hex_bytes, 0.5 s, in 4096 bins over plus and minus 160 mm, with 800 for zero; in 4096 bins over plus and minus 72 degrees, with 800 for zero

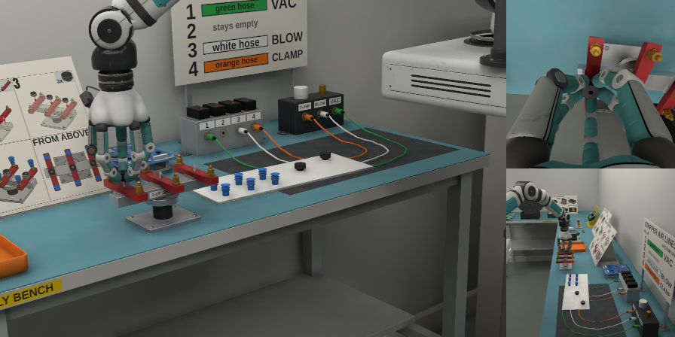R -240 410 1422, 0 100 0, 98 0 -20, 19, tips 0 -17 146, 17 -5 146, 10 14 146, -10 14 146, -16 -5 146. Camera 1399, -1 28 96, 100 3 0

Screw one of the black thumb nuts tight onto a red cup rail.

80B804860800800800FA0800800800800800800800800800800800800800800800
